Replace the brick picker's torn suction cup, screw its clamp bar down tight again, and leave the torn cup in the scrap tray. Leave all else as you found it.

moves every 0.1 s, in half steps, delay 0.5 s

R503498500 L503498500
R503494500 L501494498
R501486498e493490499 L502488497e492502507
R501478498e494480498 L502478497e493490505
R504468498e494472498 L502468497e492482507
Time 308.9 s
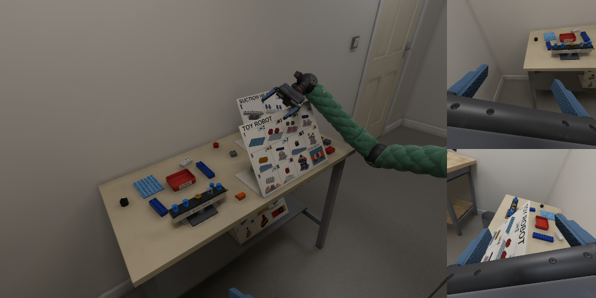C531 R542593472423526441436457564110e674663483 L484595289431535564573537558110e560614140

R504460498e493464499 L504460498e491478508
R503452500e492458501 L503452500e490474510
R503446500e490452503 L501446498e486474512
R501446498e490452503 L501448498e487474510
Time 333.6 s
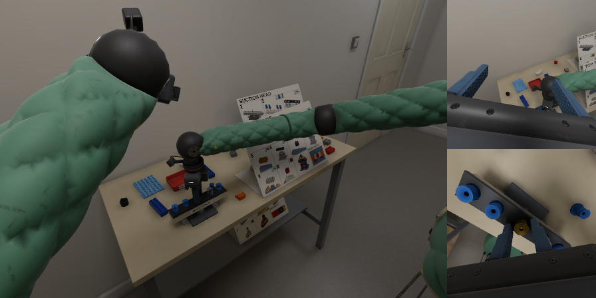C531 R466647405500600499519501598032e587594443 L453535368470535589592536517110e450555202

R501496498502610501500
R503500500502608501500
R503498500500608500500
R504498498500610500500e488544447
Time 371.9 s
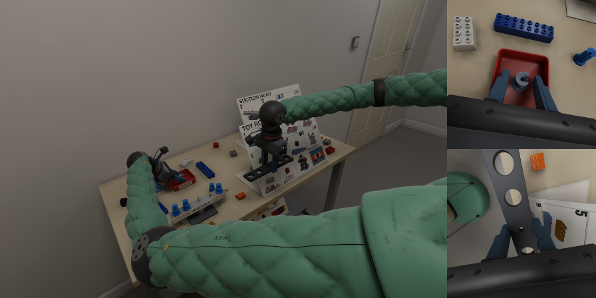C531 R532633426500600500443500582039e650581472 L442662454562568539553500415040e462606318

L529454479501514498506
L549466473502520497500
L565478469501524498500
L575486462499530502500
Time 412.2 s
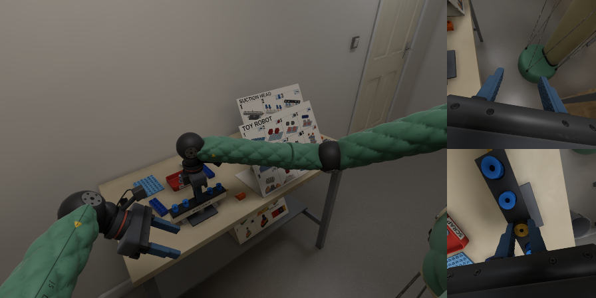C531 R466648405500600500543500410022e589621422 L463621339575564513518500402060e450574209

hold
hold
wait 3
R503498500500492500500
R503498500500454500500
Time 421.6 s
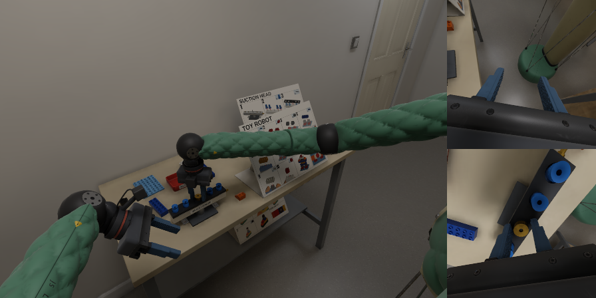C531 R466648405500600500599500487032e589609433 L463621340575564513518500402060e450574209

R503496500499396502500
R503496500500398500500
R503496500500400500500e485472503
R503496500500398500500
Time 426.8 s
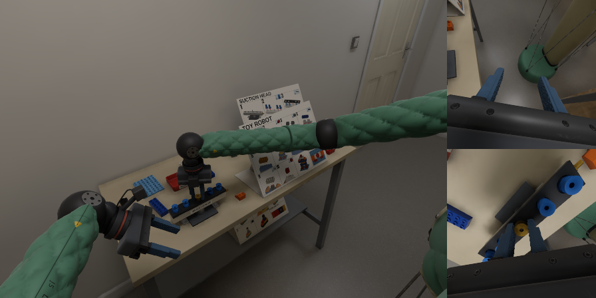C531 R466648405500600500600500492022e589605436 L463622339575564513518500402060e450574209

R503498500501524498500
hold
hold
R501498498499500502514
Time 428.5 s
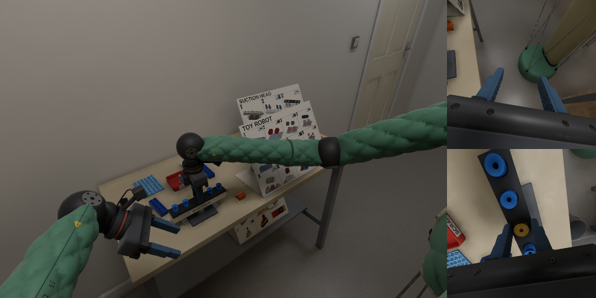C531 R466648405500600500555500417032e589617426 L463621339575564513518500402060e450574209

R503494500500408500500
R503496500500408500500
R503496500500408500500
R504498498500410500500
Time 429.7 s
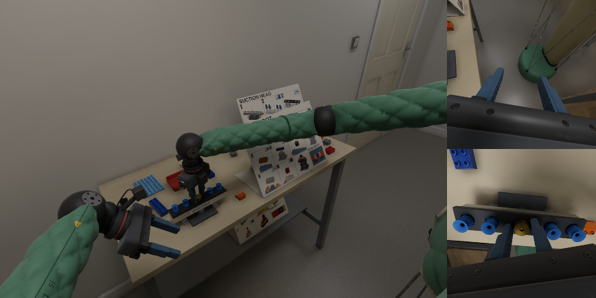C531 R466648405500600500557500582032e587594443 L463621339575564513517500402060e450574209

hold
hold
R503496500500508500500
R503496500500548500500
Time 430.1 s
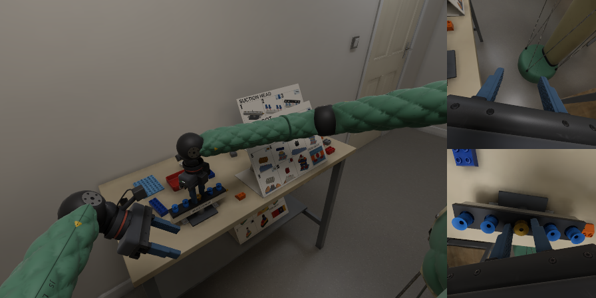C531 R466648405500600500555500583029e587594443 L463621339575564513517500402060e450574209

R503496500500590500500e492536471
R503496500500610500500
R503498500500610500500
R503498500500612500500
R503498500500612500500e492546458
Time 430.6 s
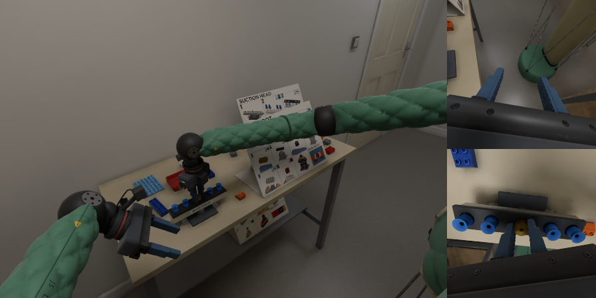C531 R466648405500600500560500580022e587594443 L463622339575564513518500402060e450574209

R503498500500612500500
R504498498500612500500
R504498498500614500500
R502500497501602498500
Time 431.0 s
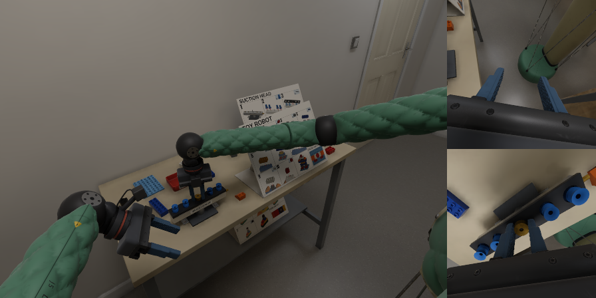C531 R466648405500600500599500513023e588602438 L463621339575564513518500402060e450574209

R503500500501564498500
R503500500500526500500
hold
hold
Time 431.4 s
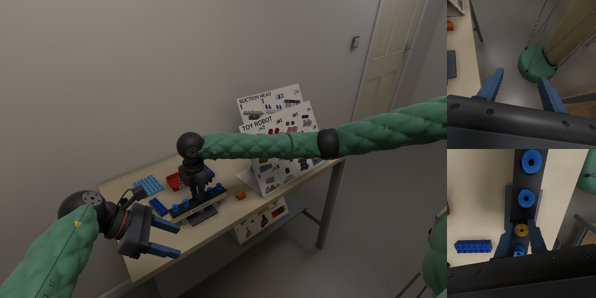C531 R466648405500600499575500434023e589612431 L463621340575564513517500402060e450574209

R501498498500500500515
hold
hold
hold
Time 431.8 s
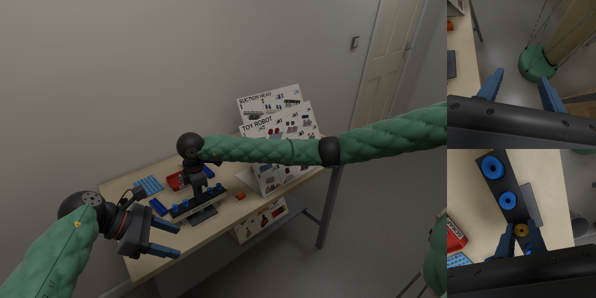C531 R466648405500600500545500411022e589618426 L463621339575564513518500402060e450574209

R504492498500500500509
R504484498
R503472500502500501505
R503460500500498503500
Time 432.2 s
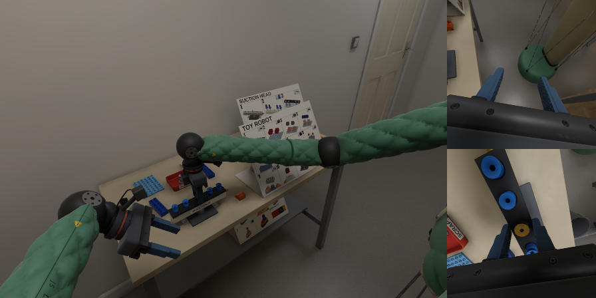C531 R466648405500600500544500410037e589618425 L463622340575564513518500402060e450574209

R504452501498496506500e493492499
R509450502499496512500
R513456500496494518506
R514462501496490525500
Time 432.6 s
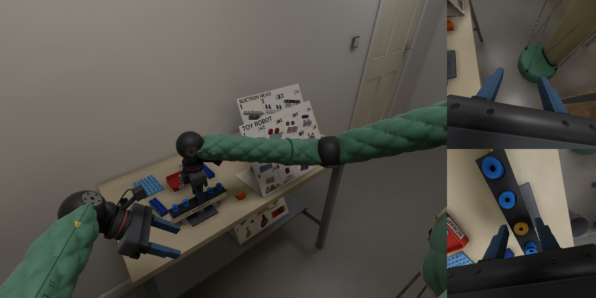C531 R466646405500600500544500410051e589617426 L463621339575564513517500402060e450574209

R518468504495488529500
R519472502494486531500
R517474501493486532506
R518472499493486532500
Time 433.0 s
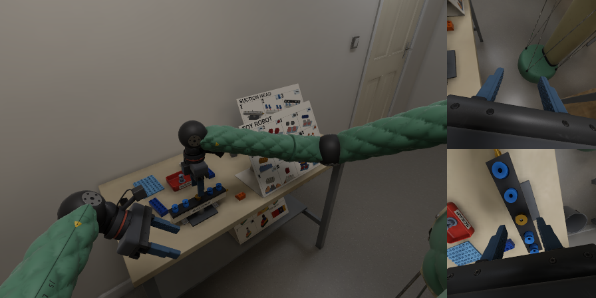C531 R467637405494600499547502412058e590616427 L463622339575564513517500402060e450574209

R518472499494486531506
R518470499494486531500
R520472500494488531500
R520470500493488532500
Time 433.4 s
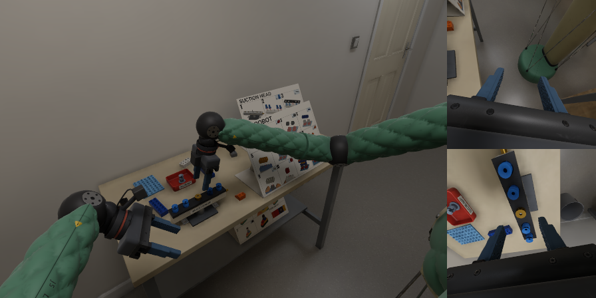C531 R470630406473596494554510416064e600620431 L463621340575564513518500402060e450574209

R519472502494488531500
R516476500495488526500
R513480500497490520500
R511484499498494516500
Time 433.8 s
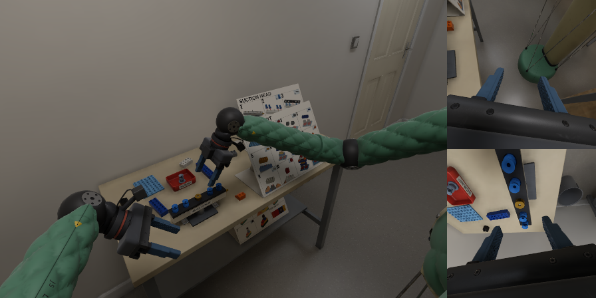C531 R473625405452587485559519421069e613626433 L463621339575564514518500402060e450574209

hold
hold
R503496500
hold
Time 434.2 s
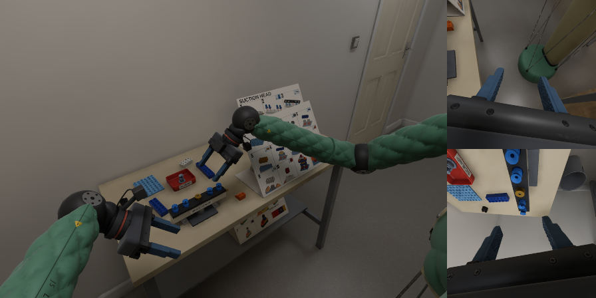C531 R477620406437574477561529426069e624632433 L463621339575564513518500402060e450574209

hold
R503496500
hold
hold
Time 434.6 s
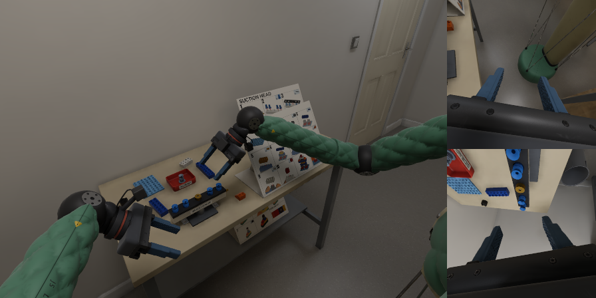C531 R477618406434571476560531427069e627633432 L463622339575564513518500402060e450574209

hold
hold
hold
hold
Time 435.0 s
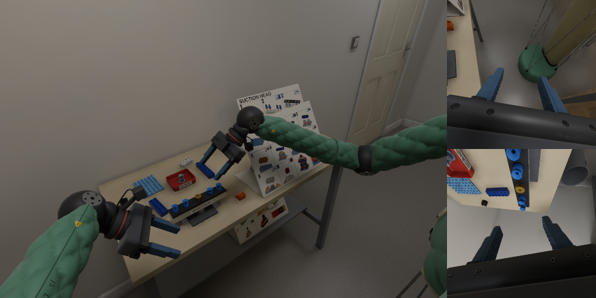C531 R477618406434571476560531426069e627633432 L463621340575564513517500402060e450574209

hold
hold
hold
hold
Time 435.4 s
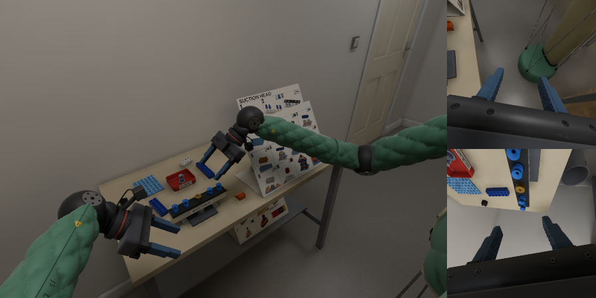C531 R477618406434571476560531426069e627633432 L463621340575564513517500402060e450574209

done
